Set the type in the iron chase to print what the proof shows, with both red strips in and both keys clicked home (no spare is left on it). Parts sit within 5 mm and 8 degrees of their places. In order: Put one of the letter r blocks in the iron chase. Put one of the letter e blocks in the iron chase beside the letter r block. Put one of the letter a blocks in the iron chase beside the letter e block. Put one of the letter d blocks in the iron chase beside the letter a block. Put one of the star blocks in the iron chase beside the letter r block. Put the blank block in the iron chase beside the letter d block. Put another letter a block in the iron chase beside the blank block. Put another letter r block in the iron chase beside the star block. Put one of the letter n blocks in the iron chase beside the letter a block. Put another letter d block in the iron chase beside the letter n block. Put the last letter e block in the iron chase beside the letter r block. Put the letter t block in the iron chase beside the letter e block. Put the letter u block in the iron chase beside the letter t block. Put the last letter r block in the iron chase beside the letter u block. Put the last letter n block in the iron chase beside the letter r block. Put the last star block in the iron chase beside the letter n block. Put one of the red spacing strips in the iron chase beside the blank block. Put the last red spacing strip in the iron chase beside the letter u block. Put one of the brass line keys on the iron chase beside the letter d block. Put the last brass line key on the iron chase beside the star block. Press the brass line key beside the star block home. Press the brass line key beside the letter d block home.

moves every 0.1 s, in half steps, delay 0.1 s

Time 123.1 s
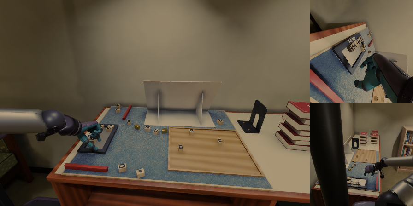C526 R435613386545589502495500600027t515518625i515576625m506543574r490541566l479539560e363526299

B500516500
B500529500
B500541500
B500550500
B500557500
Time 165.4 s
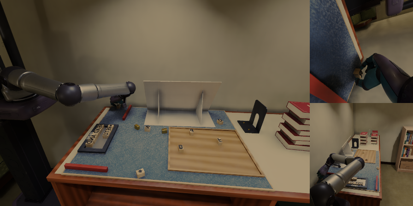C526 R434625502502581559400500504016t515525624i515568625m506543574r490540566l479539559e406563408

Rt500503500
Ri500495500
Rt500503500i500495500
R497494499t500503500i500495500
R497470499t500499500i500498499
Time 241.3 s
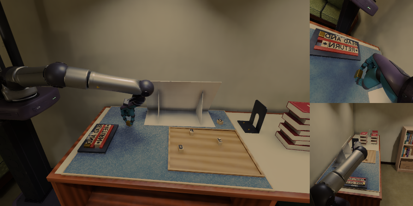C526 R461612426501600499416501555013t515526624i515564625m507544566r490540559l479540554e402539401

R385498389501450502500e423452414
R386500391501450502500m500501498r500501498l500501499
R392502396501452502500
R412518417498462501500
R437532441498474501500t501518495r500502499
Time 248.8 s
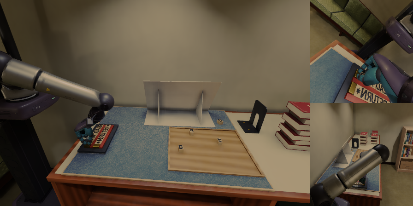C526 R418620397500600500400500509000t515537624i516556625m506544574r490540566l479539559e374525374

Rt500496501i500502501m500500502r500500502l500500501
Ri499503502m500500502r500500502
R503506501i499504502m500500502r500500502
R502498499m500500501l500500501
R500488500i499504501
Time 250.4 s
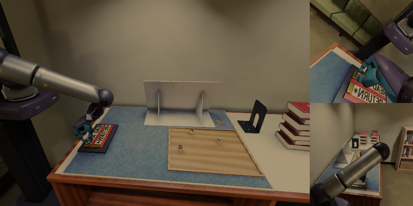C526 R418614396500600500400500509014t515527625i515567626m506544574r490540566l479539560e373521375

R490412426e458462494
R489402407e452462493
R487402403e454468492
R489416414e460492483
R490438433e467518471
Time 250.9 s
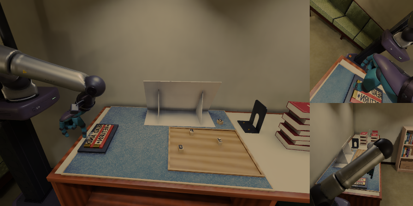C526 R416595379501600500400501509039t515509625i515584625m506544574r490540566l479539560e363513374

R493464459e480528473
R495484482
hold
hold
R498500501
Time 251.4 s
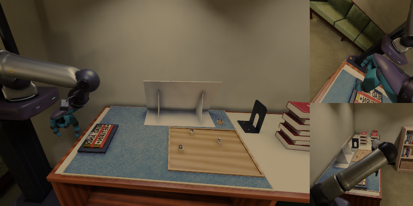C526 R416589372500600500400500509040t515509625i515584625m506544574r490540566l479539560e359516370

hold
hold
hold
hold
hold
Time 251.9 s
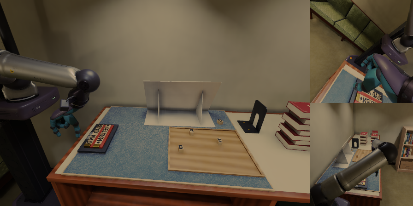C526 R416589371500600500400500509040t515509625i515584625m506544574r490540566l479539560e359516370

hold
hold
hold
hold
hold
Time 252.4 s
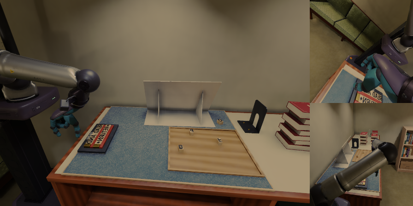C526 R416589371500600500400500509040t515509625i515584625m506544574r490540566l479539560e359516370

done
